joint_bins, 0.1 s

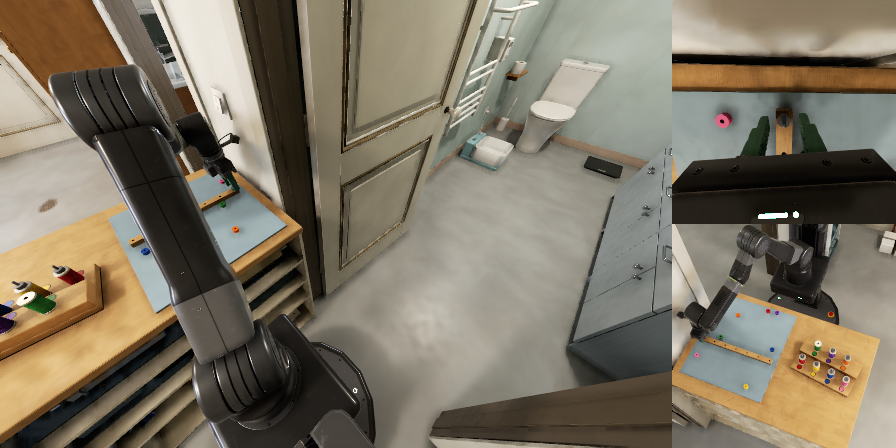R joints 16 48 64 -8 65 71, 627 -261 45, 2 -14 -99, -99 -11 0, 38. Torso joints 396. Base. Head -45 48. Camera -113 -57 576, 47 -47 -75, -71 -71 0

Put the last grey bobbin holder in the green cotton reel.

128 128 128 128 127 128 87 128 128 128 128 128 128
